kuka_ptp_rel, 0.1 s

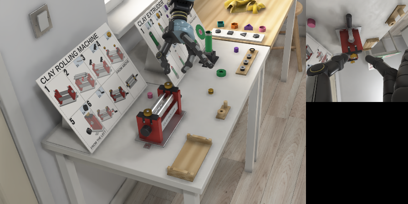R joints 21 66 -36 74 67 97 135, 714 -325 151, 12 75 -65, -90 35 24, 43, tips 0 -35 176, 30 120 161, 0 32 178, -30 120 160. Torso joints 529. Base. Camera 706 915 917, 7 -80 -59, -100 -1 -9

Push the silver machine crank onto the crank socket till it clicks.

PTP_REL {A1 0.01, A2 -0.32, A3 -0.04, A4 0.06, A5 -0.15, A6 0.17, A7 0.14}
GRIP(59.7)
SET_middle({middle_x 0.0, middle_y 0.9, middle_z 0.3})
SET_ring({ring_x 0.0, ring_y 1.5, ring_z -0.4})
